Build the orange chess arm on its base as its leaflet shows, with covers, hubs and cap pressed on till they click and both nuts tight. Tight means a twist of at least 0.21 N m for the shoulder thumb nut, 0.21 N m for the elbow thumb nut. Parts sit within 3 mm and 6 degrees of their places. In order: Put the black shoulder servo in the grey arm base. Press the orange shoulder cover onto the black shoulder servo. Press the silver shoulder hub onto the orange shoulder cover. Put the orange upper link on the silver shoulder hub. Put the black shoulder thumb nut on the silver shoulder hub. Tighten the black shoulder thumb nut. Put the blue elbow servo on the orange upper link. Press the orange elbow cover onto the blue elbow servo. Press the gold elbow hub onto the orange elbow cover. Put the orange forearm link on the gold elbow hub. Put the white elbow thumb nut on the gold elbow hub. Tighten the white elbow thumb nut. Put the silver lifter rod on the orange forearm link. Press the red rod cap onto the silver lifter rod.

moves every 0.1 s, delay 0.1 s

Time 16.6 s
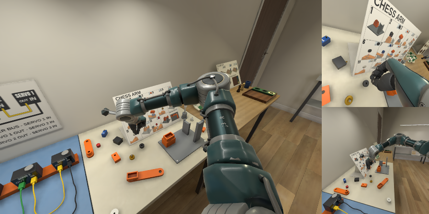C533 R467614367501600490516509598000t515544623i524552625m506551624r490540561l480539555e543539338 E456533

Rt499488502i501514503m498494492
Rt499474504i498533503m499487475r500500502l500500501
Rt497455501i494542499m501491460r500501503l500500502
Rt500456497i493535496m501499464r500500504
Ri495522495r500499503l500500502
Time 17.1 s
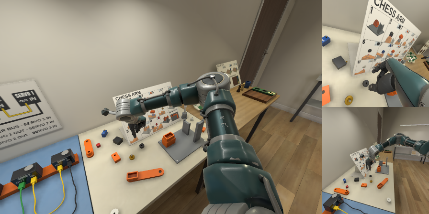C533 R467614367501600490516509598029t514517628i522584629m505538598r490540562l479539555e543539338 E456533

Rt502487497i496510497r500500502l500500502
Rm500502496r500500502
Rl500500502
R499499498501497500500t500506501i499495501l500500502
R497499497502491500500t500511501i500489501
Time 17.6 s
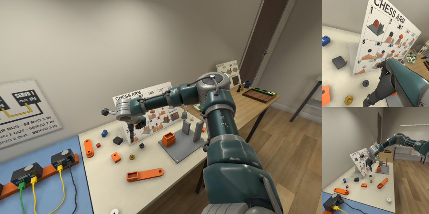C533 R467614367501600491516509598071t515488623i515605624m506543575r490540566l478539558e543539338 E456533

R495498495504483499500t500512501i500488501e511510500
R494497494506475499500t500512500i500488500
R493498492507468498500t500502500i500496500
R491497491508464497500t500510500i500489500m500500498r500501499l501500499
R490497491508463495500t500504500i500496500m500500499r500501500l501500500
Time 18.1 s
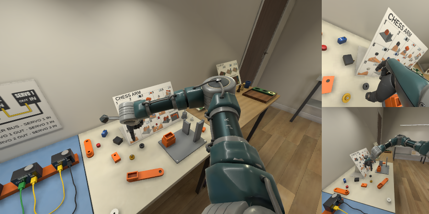C533 R465613365505600501474500597048t515503625i515589625m506544575r490540566l478539559e550543337 E456533

R490497492508462494500t500507500i500493500
R490498492507462492500t500501500i500501500m500500501
R490499493506463491500
R484502499505469492500t500499500
R473509510503479494500
